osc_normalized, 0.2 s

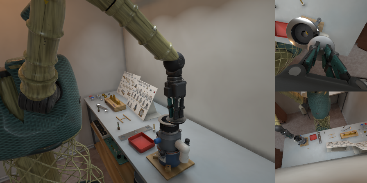R 658 -372 333, 1 -8 -100, 27 -96 8, 18. Base. Camera 373 -966 667, 18 93 -32, 97 -22 -7

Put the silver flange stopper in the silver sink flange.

[-0.002, 0.277, 0.047, 0.000, 0.000, 0.000, 0.86, 0.000, 0.000, 0.000]
